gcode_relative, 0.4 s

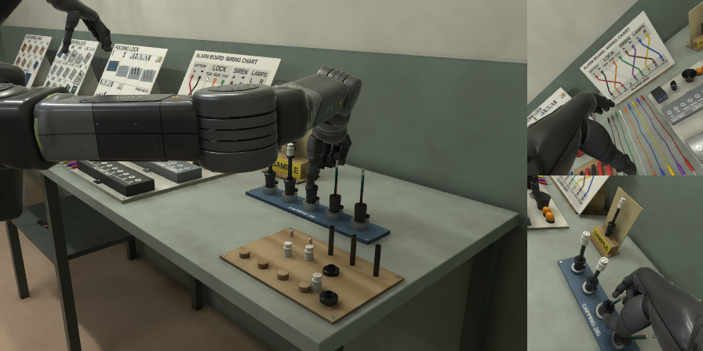R 588 -314 877, -11 13 -98, 85 53 -3, 19, tips 15 23 124, 15 71 126, 6 43 74, -10 40 66, -22 39 59. L 439 361 1104, 0 0 -100, -100 0 0, 96, tips 15 12 123, 21 -106 124, 4 -106 125, -13 -107 122, -28 -104 102. Base. Camera -113 -926 1197, 64 70 -32, 74 -68 0

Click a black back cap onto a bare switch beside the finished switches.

T1 G91 G1 X-0.2 Y0.1 Z0.5 A0.0 B0.0 C0.0 S8.3
T1 M100 (thumb) 0.0 7.9 0.0
T1 M100 (index) 1.2 -10.5 0.1
